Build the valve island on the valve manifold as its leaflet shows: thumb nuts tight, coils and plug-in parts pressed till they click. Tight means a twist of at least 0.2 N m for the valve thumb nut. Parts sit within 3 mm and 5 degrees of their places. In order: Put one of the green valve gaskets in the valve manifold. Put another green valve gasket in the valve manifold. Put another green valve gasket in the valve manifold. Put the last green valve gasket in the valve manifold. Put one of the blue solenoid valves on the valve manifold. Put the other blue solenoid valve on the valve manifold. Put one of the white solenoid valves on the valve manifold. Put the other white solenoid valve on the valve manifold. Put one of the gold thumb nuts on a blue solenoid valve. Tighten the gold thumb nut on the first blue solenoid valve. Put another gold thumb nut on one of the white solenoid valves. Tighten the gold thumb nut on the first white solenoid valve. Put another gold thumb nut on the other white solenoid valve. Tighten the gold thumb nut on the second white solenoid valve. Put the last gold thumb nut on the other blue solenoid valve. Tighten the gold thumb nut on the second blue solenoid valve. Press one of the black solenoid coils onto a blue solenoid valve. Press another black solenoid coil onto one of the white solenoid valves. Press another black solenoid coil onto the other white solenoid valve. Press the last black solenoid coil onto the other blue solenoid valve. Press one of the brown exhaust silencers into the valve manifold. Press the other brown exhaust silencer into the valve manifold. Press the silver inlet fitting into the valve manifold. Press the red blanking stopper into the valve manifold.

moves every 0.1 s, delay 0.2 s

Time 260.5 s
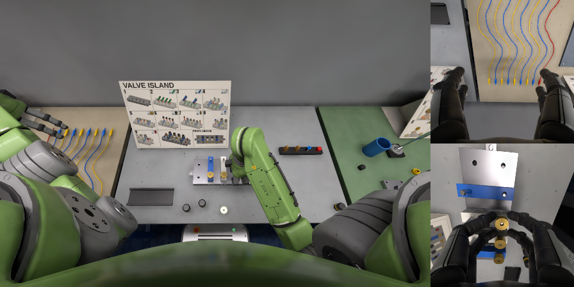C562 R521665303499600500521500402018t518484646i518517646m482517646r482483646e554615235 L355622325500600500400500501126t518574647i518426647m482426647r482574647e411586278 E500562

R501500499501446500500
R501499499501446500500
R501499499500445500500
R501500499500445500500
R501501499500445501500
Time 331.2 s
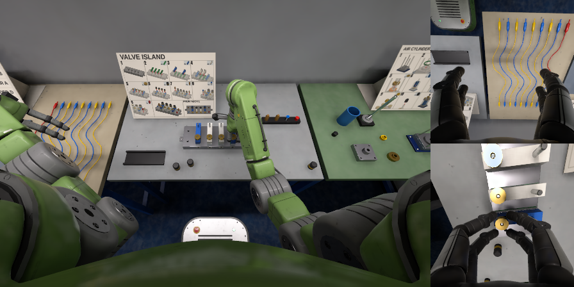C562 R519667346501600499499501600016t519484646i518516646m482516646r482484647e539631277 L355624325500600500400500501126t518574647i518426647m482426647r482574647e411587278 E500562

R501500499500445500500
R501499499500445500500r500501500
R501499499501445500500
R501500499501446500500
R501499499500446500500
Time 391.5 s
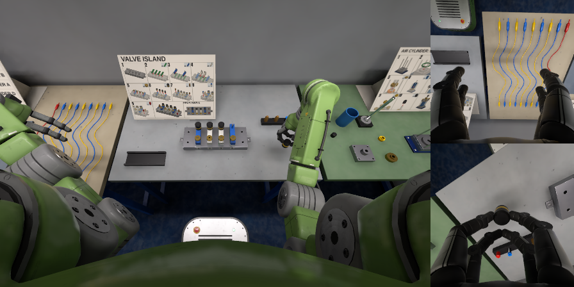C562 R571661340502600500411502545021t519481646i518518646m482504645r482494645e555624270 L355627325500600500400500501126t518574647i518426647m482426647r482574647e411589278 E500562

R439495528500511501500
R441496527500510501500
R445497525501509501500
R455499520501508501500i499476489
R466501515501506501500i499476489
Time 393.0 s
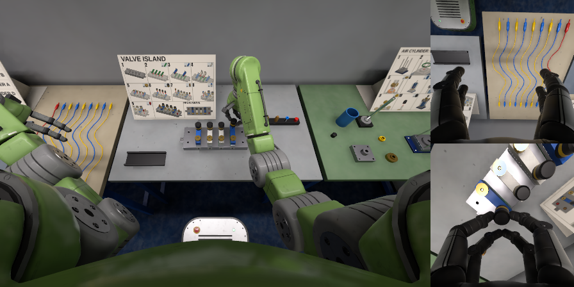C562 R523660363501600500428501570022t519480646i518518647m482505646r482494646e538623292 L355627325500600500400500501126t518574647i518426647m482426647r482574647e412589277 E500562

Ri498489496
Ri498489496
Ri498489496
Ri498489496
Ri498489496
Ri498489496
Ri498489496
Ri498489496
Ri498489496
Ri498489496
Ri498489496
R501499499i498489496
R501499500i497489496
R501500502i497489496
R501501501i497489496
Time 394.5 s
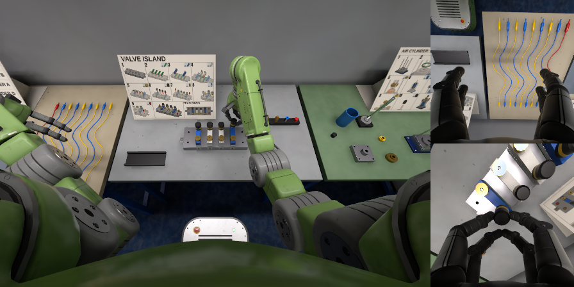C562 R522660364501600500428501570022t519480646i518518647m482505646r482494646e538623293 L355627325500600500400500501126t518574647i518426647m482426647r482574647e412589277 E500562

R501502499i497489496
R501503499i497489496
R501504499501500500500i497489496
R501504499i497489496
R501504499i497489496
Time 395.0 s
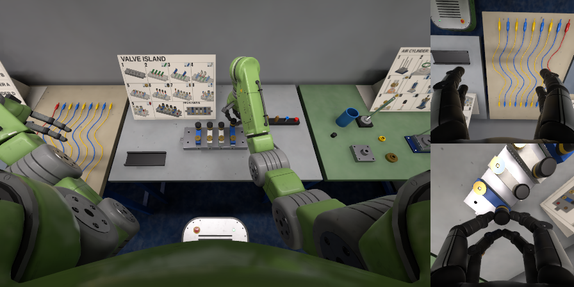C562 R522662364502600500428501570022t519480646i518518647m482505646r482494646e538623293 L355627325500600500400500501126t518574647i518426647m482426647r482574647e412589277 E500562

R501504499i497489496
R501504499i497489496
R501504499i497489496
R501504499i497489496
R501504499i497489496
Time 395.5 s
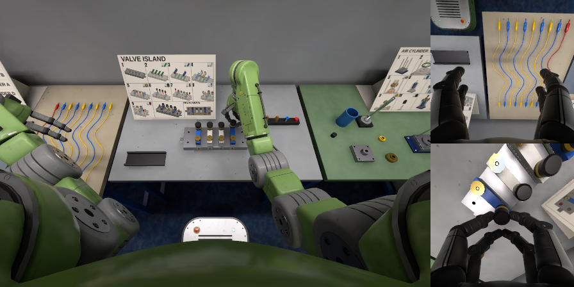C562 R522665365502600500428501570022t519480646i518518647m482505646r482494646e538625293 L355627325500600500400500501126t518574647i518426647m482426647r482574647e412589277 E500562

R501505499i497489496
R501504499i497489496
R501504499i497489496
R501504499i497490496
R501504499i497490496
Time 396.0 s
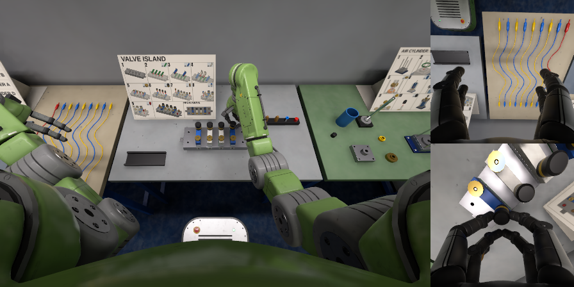C562 R522667365502600500428501570022t519480646i518518646m482505646r482494646e538626292 L355627325500600500400500501126t518574647i518426647m482426647r482574647e412589278 E500562

R501504499i497490496
R501505499t500509497i497489496m500489495r500511495
Rt500511497i497486496m500487494r500513494
R501499499t500514495i497483494m500483491r500516492
Ri497483494
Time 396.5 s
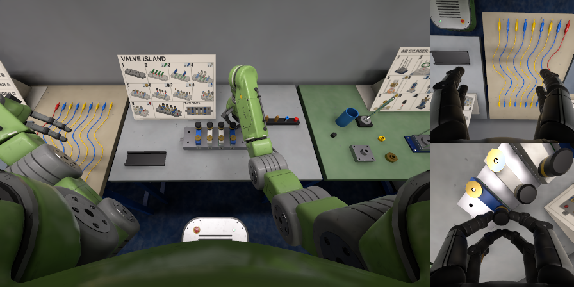C562 R522669365501600500428501569022t519480646i518518646m482505646r482494646e538627292 L355627325500600500400500501126t518574647i518426647m482426647r482574647e412589278 E500562

R501500500i497483494
Ri497483494
Ri497483494
Ri497483494
R502499499t500516494i497479492m500481489r500520490
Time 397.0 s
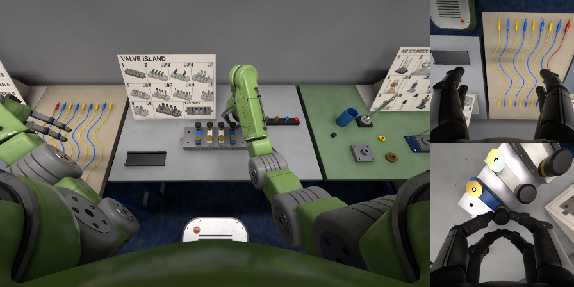C562 R522669365502600500428501569021t519480646i518518646m482505646r482494646e538627292 L355627325500600500400500501126t518574647i518426647m482426647r482574647e412589278 E500562

R502497499t500518493i497477490m500478487r500522488
Ri497477490
R501497500t500517493i497476490
Ri497476490
Ri497477490
Ri497477490
Ri497477490
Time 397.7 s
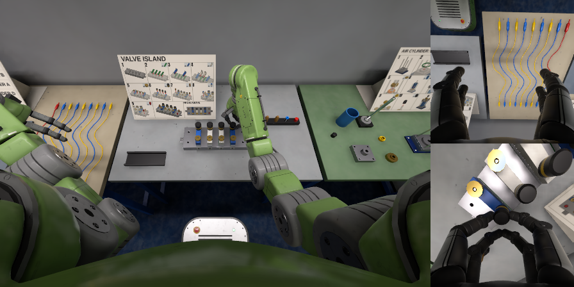C562 R522668364502600500428501569021t519481646i518518647m482504645r482494645e538627292 L355627325500600500400500501126t518574647i518426647m482426647r482574647e412589277 E500562

Ri497477490
Ri497477490
Ri497477490
R501499499i497477490
Ri497477490
Ri497477490
Ri497477490
R501499499i497477490
Ri497477490
Ri497477490
Ri497477490
Rt500513495i498482493m500483491r500517491
R501498499t500504498i499494498m500494497r500506497
R501498499500501501500t500499500i500501500m500501500r500499500
R501498499t500499500i500501500m500501500r500499500
R501497499500500500500t500499500i500502500m500501500r500499500
R501493499t500498500i500502500m500502500r500498500
R501488498t500495500i500505500m500507500r500493500
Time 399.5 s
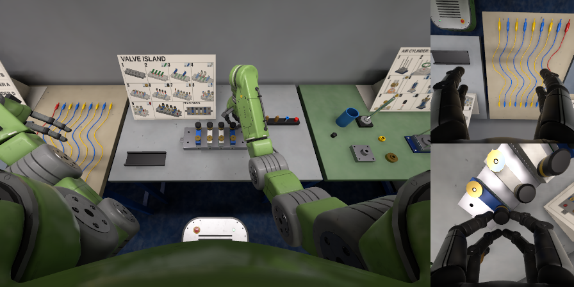C562 R522668364501600500429500570025t519478647i518520647m482507646r482492646e539627292 L355627325500600500400500501126t518574647i518426647m482426647r482574647e412589277 E500562

R502485499499498501500t500492500i500506500m500515501r500485501
R506485501499495500500t500495500i500504500m500515501r500486501
R514489505500489500500t499500500i500501500m500511500
R522495509500481500500t499503500
R533499514500470500500t500504500r500498500
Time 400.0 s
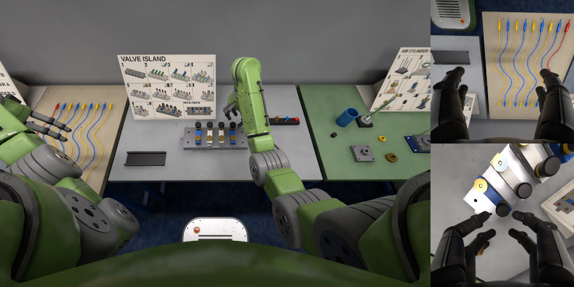C562 R524662365501600500424501565039t519471647i518526647m482521647r482478647e539624293 L355627325500600500400500501126t518574647i518426647m482426647r482574647e412589278 E500562

R541502517500462500500
R546504520500457500500t500501500m500501500
R548506521501455500500
R545508520501458500500e519485514
R538510517501464500500
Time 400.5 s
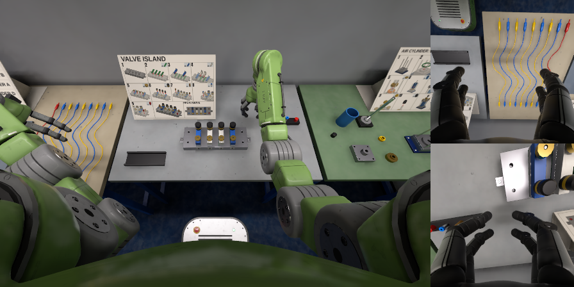C562 R544663375501600500400501505034t519475647i518525647m482524646r482475647e546619299 L355627325500600500400500501126t518574647i518426647m482426647r482574647e412589277 E500562

R529513513501472500500
R520516508501480500500
R511512504502488500500
R505508501
R502505499501499500500
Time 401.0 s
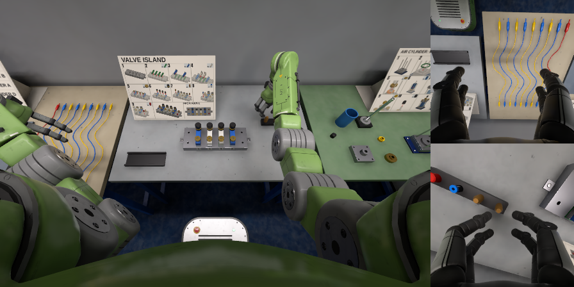C562 R560671382500600500412500452034t518475647i518525647m482525646r482475647e554614306 L355628325500600500400500501126t518574647i518426647m482426647r482574647e411590277 E500562

R501502499
hold
R501500499
hold
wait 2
R500506498500500499500t500501500i500498499m500499500r500502499
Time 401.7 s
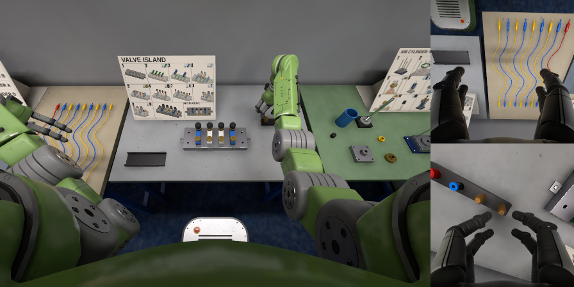C562 R561673383500600501413500450034t518475647i518525647m482525646r482475647e555614306 L355628325500600500400500501126t518574647i518426647m482426647r482574647e411590277 E500562

R501513499t500506498i500491497m500492498r500509497
R501517499t500502500i500498500m500498500r500502500
R501516499t500504499i500494499m500494499r500506499
R501513499t500509497i500487496m500487496r500513496
R501508499t500499501i500502501m500502501r500497501
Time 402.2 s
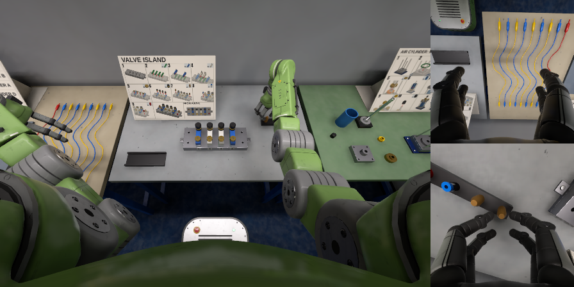C562 R561679383501600501413501450026t518478646i518521646m482521646r482480646e554615306 L355628325500600500400500501126t518574647i518426647m482426647r482574647e412590277 E500562

Rr500493502
Rt500494503i500509503
Rt500498501i500504501
Ri500501500
Rt500500499
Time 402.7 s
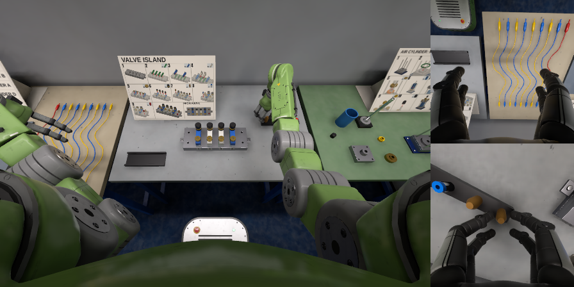C562 R561682383501600501413501450029t518478647i518522647m482522647r482479646e554616306 L355628325500600500400500501126t518574647i518426647m482426647r482574647e411590277 E500562

hold
Rt500504500i500497500m500497500r500502500
Rt500505500i500495500m500495500r500504500
R502500499t500505500i500495500m500495500r500504500
Rt500506500i500495500m500495500r500504500
Rt500505500i500495500m500495500r500504500
Rt500505500i500495500m500495500r500504500
Rt500500499i500499500m500495500r500504500
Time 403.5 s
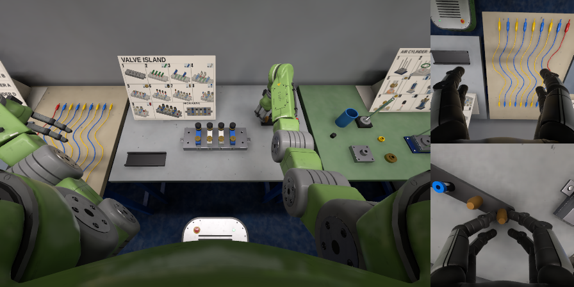C562 R561682383501600501413501450018t518484647i518517647m482517647r482482646e554616306 L355628325500600500400500501126t518574647i518426647m482426647r482574647e411590277 E500562

Rt500500499m500495500r500505500
R500499499m500495500r500505500
Rm500495500r500505500
Rm500494500r500505500
Rm500496500r500505500
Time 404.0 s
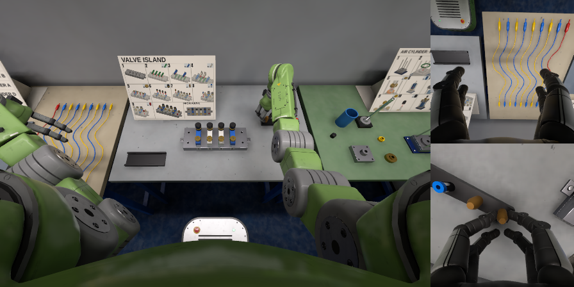C562 R561682383501600501413501450016t518484647i518516647m482510647r482489646e554616306 L355628325500600500400500501126t518574647i518426647m482426647r482574647e411590277 E500562

Ri500497499m500499499r500503500
Rt500507498i500488496m500490495r500509496
Rt500513494i500479491m500481489r500517490
Rt500518492i500474487m500476486r500523486
Ri500476488
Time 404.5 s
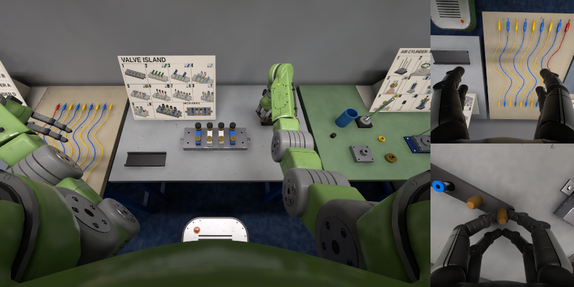C562 R561682383501600501413501450014t518485647i518515647m482506647r482493647e554616306 L355628325500600500400500501126t518574647i518426647m482426647r482574647e411590277 E500562

Ri500476488m500477487
hold
R501498498
R501492498
R501485499
R498476501
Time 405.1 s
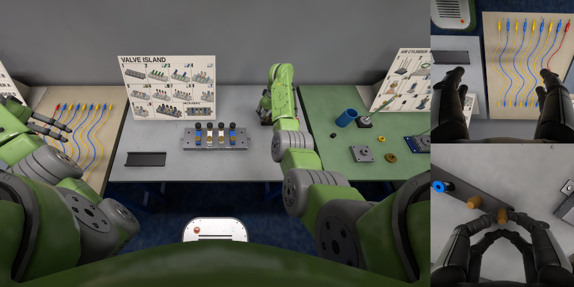C562 R561682383501600501413501450012t518486646i518514646m482504646r482494646e554616306 L355628325500600500400500501126t518574647i518426647m482426647r482574647e411590277 E500562

R493471502500499500500
R481472507500497500500
R468476512500495500500
R455479515500493500500
R445483515500492500500
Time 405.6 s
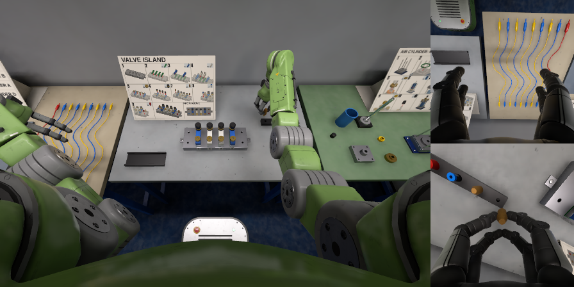C562 R555669386501600502415501448012t518486646i518514646m482504646r482494646e552613308 L355627325500600500400500501126t518574647i518426647m482426647r482574647e411590277 E500562

R440486512500492500500
R438489507500491501500
R438492501500491501500
R439493496500491501500
R440495489501490501500
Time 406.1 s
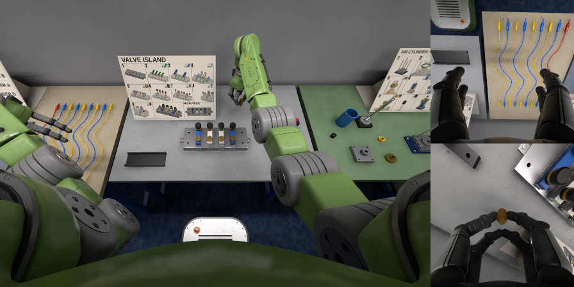C563 R524661392501600501424501435012t518486646i518514646m482504646r482494646e538601316 L355628325500600500400500501126t518574647i518426647m482426647r482574647e412590277 E500562

R441496483501490500500
R443497476500491500500
R445497471500491501500
R448500465500491501500
R451503461500491501500
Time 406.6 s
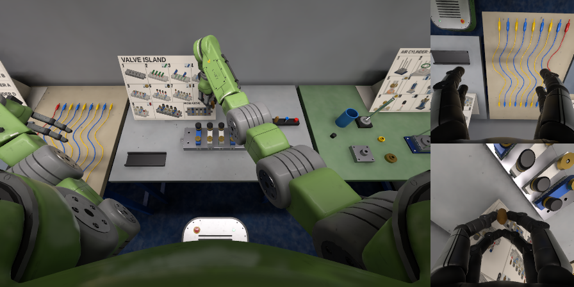C562 R491659385501600501437501423012t518486646i518514646m482504646r482494646e522597314 L356628325500600500400500501126t518574647i518426647m482426647r482574647e412590277 E500562

R458510461500492501500
R465517464500493500500
R477523473500496500500
R487526483500498501500
R495521491499499501500
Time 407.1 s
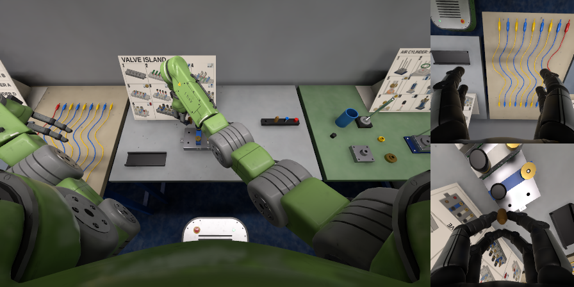C562 R467665366500600502449502414012t518486646i518514646m482504646r482494646e511605303 L356628325500600500400500501126t518574647i518426647m482426647r482574647e412590277 E500562

R499512497
R501505499
R501502498
R501501498
hold
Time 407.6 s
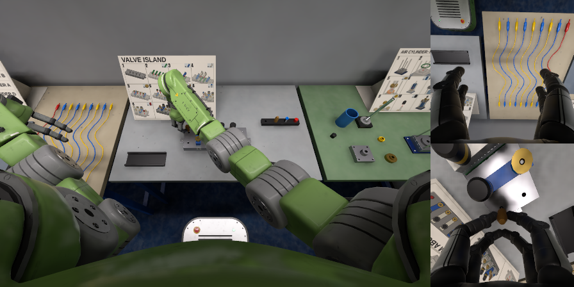C562 R464674363500600501450501413012t518486646i518514646m482504646r482494646e509608300 L356628325500600500400500501126t518574647i518426647m482426647r482574647e412590277 E500562

hold
R502499499
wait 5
R501498498
hold
hold
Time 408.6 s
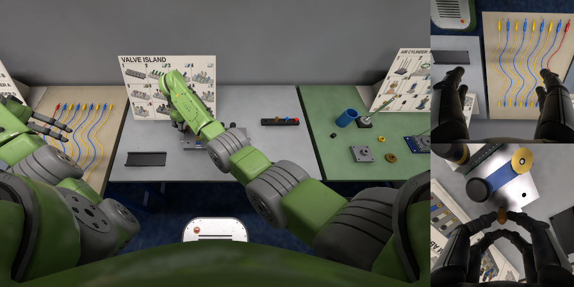C562 R464674363500600501450501413012t518486646i518514646m482504646r482494646e509609300 L356628325500600500400500501126t518574647i518426647m482426647r482574647e412590277 E500562

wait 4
R502499499
R503499499501499501500
R504500499
R503502499
R501503499
R501504499
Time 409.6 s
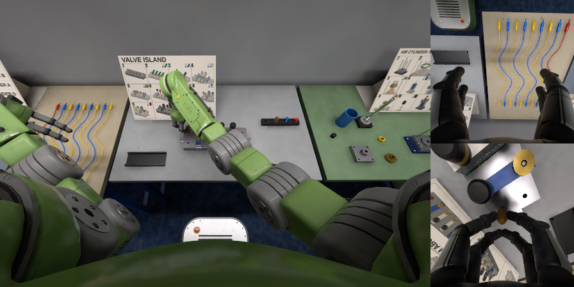C562 R465674363499600502451501413012t518486646i518514646m482504646r482494646e510610299 L356628325500600500400500501126t518574647i518426647m482426647r482574647e412590277 E500562

R501505498
R501504499
R501504499
R502504498
R502504498
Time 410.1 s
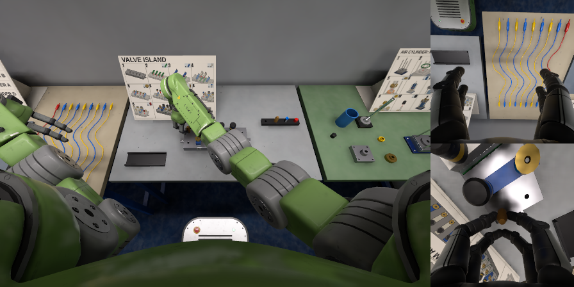C562 R464677363499600502451501413012t518486646i518514646m482504646r482494646e510610300 L356628325500600500400500501126t518574647i518426647m482426647r482574647e412590277 E500562

R501504499
R501505499
R502505499
R502504498
hold
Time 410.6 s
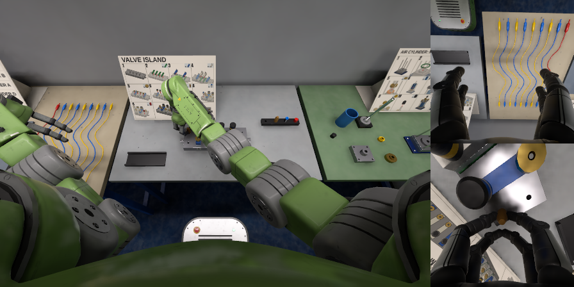C562 R464680363499600502451501413012t518486646i518514646m482504646r482494646e510610300 L356628325500600500400500501126t518574647i518426647m482426647r482574647e412590277 E500562

hold
R502501499t500517492i500477490
R502499499
R502498499
hold
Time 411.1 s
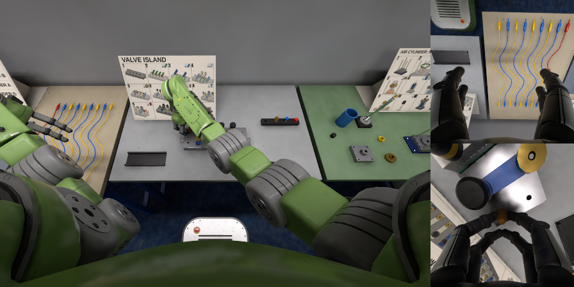C562 R464680364499600502451501413012t518486646i518514646m482504646r482494646e510610300 L356628325500600500400500501126t518574647i518426647m482426647r482574647e412590278 E500562

hold
hold
hold
hold
hold
R502498499
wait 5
R501498499500501500500t500509496i500487495m500488494r500511494
Rt500499500i500499500m500499500r500501500
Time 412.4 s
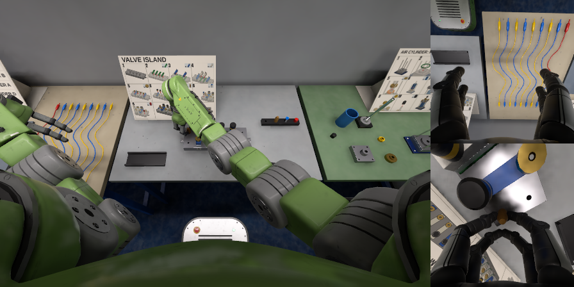C562 R465680363499600502451501413012t518487646i518515647m482504646r482494646e510610300 L356628325500600500400500501126t518574647i518426647m482426647r482574647e412590277 E500562

R502498498i500501500m500501500r500499500
R502497498t500499500i500501500m500502500r500499500
R501492498500499499500t500498499i500501499m500502499r500499499
R500483498t500497500i500502500m500502500r500498500
R503469499t500492500i500508499m500512500r500488500
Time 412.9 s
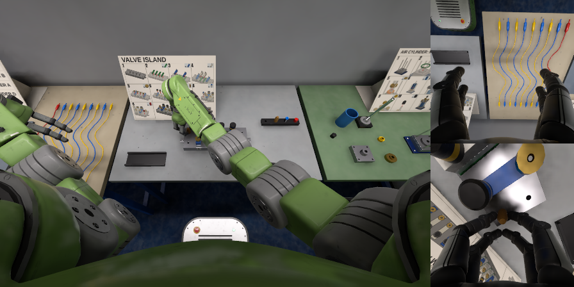C562 R465679363499600502450501413017t518485646i518517647m482507646r482492646e510610300 L356628325500600500400500501126t518574647i518426647m482426647r482574647e412590277 E500562

R508460500500501500500t500491501i500509500m500517501r500485501
R516463501500503500500i500505500r500487501
R526472503499504499500t500498500i500502500
R539483506499505499500
R549493507499506500500
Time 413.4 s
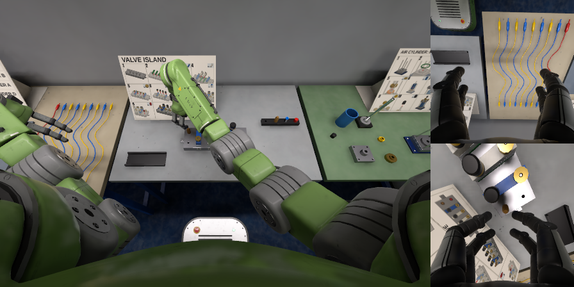C562 R469662364499600502448502415034t518475647i518525647m482523647r482477647e512609299 L356628325500600500400500501126t518574647i518426647m482426647r482574647e412590277 E500562

R558499508499508500500
R563501510499508499500
R566501511500509499500
R566501511500509499500
R565502511499509499500
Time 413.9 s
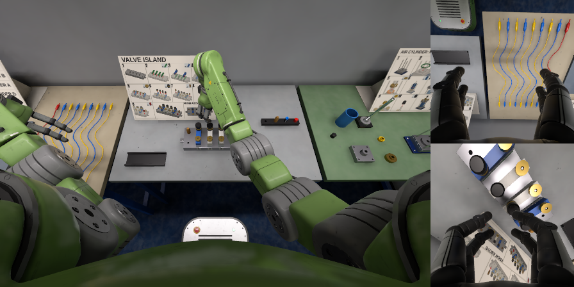C562 R497659369499600502437501422034t518475646i518525647m482524647r482476647e525613299 L356628325500600500400500501126t518574647i518426647m482426647r482574647e412590277 E500562

R565502510499509500500
R564503509500509500500
R564504509500508499500
R565505510500508499500
R564505511500509499500
